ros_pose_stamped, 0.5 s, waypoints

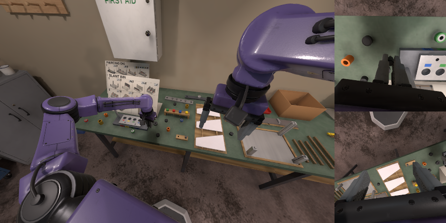R 357 -36 421, 0 0 -100, 0 100 0, 94. L 507 319 70, 1 0 -100, -2 100 0, 12. Base. Head 23 46. Camera 124 31 683, 64 27 -72, 39 -92 0
right_pose: {position: {x: 0.3570, y: -0.0364, z: 0.4207}, orientation: {x: 0.000, y: -1.000, z: 0.000, w: 0.000}}
right_gripper: {position: 0.0940}
left_pose: {position: {x: 0.5070, y: 0.3190, z: 0.0699}, orientation: {x: -0.010, y: 1.000, z: -0.001, w: 0.003}}
left_gripper: {position: 0.0123}
base: {forward: 0.0000, left: 0.0000, turn_left: 0.000}
head: {pan: 0.398, tilt: 0.804}

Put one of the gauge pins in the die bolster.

right_pose: {position: {x: 0.3569, y: -0.0361, z: 0.4211}, orientation: {x: 0.000, y: -1.000, z: 0.000, w: 0.000}}
left_pose: {position: {x: 0.4897, y: 0.4582, z: 0.0686}, orientation: {x: -0.009, y: 1.000, z: 0.001, w: 0.002}}
left_gripper: {position: 0.0004}
